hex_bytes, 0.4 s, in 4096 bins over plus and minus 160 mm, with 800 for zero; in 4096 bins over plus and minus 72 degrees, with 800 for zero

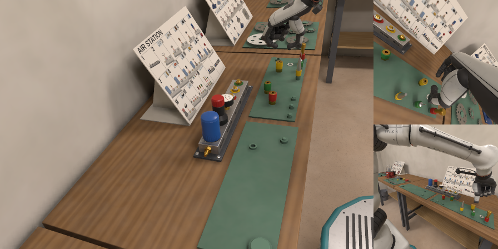R 305 511 1138, 5 99 13, -90 -1 43, 17, tips 24 39 155, 24 94 157, 9 62 106, -14 57 94, -31 56 84. Base. Camera 598, -8 58 81, 99 13 0

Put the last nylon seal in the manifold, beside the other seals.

5D270086E8017D981FE0A800800800800800800800800800800800800800800800800800800
